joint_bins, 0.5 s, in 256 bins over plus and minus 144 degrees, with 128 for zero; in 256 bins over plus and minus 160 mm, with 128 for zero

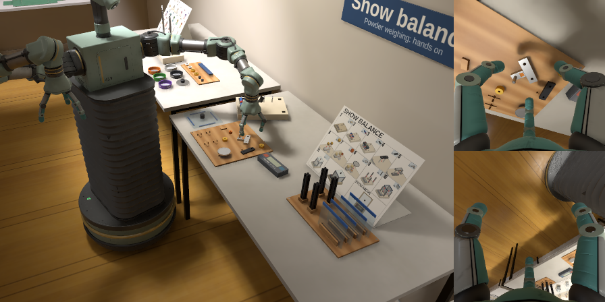R joints 125 67 -94 123 -112 135 100, 339 -329 304, 0 0 -100, 0 100 0, 142, tips 0 -82 147, 71 41 147, -71 41 147. L joints 93 49 -105 71 -112 94 37, 569 401 67, -1 0 -100, 73 69 -1, 92, tips 0 54 147, 47 -27 147, -47 -27 147. Torso joints 279. Base. Camera 1681 -694 1029, -62 53 -58, 64 77 2

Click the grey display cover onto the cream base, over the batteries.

128 128 128 128 128 128 128 255 128 128 128 128 128 128 128 128 128 126 119 131 116 127 130 150 166 128 128 128 128 128 128 128 128 128 128 128 128 128
